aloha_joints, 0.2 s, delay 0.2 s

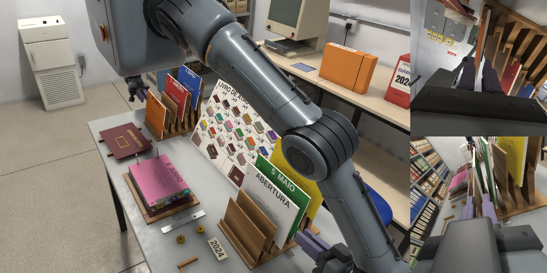R joints 32 64 -109 41 -15 108 18, 206 -507 155, -3 99 -13, 96 -1 -28, 17. L joints 22 62 -104 43 -18 103 5, 142 475 108, -3 -99 -14, 98 0 -21, 17. Torso joints 595. Base. Camera -231 -797 773, 40 72 -57, 88 -48 0
[0.377, 1.076, -1.820, 0.747, -0.307, 1.790, 0.081, 0.19, 0.562, 1.119, -1.898, 0.723, -0.264, 1.883, 0.308, 0.18, 0.595, 0.000, 0.000, 0.000]

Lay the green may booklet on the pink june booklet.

[0.378, 1.077, -1.820, 0.748, -0.307, 1.790, 0.081, 0.19, 0.629, 1.098, -1.891, 0.703, -0.245, 1.873, 0.333, 0.18, 0.595, 0.000, 0.000, 0.000]
